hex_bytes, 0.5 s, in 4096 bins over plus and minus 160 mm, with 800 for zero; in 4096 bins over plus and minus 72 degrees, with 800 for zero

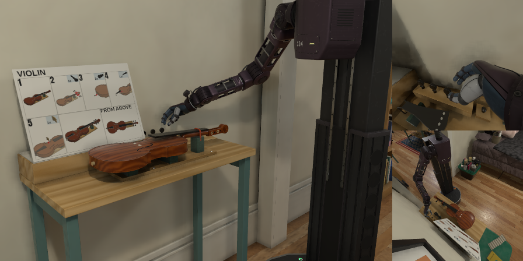R -130 356 1556, -55 74 -38, -60 -4 80, 27, tips 12 20 104, 20 59 105, 5 59 105, -9 34 55, -18 33 50. Base. Camera 1248, 0 24 97, 100 1 0

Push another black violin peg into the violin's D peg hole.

7F18098F0800800800AA2800800800800800800800800800800800800800800800800800800
